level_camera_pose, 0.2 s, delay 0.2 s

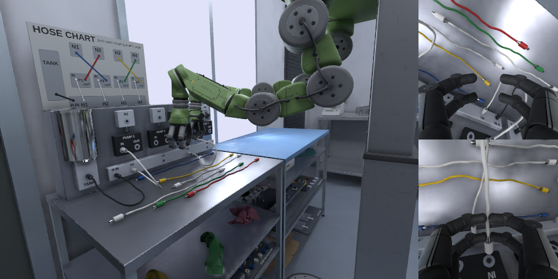R -87 183 1005, -13 99 -12, -63 -17 -76, 1, tips 19 -9 131, 18 8 131, -18 9 131, -18 -9 131. L -116 166 772, -8 99 7, -19 5 -98, 36, tips 18 26 131, 18 -26 131, -18 -26 131, -18 26 131. Base. Camera 1163, -1 18 98, 100 5 0
R478546501487599488437483424001t500500500i500500500m500500500r500500500 L471542443492599507481505402036t500500500i500500500m500500500r500500500 B500500500

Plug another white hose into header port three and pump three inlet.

R477546502487599488437483424001t500506496i500490494m500490495r500510495 Li500499500r500501500
